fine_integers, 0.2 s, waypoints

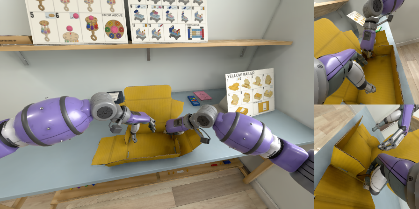R 539 -122 35, 36 -7 -93, 20 98 1, 0, tips 16 37 106, 20 52 104, 6 46 62, -10 44 55. L 498 18 101, -3 -7 -100, -51 86 -4, 75, tips 15 -2 124, 21 -92 126, 4 -92 125, -12 -92 122. Base. Head -6 35. Camera 192 -8 478, 81 -8 -58, -10 -100 0
53902,-12240,3472,2806,27579,-416,0,1606,3724,10629,1965,5169,10431,637,4568,6204,-985,4353,5550,49821,1794,10069,8202,-29763,937,7502,1505,-178,12445,2087,-9168,12579,377,-9192,12520,-1226,-9245,12168,0,0,0,-983,6190

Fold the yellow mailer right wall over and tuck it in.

54006,-12440,2894,2859,27656,-499,0,2163,5628,9439,2259,3866,9552,624,4542,6334,-985,4362,5553,49586,2810,11072,10295,-28863,1424,7993,1507,-2,12442,2084,-9330,12577,377,-9455,12522,-1224,-9411,12166,11,-2,-1,-987,6193
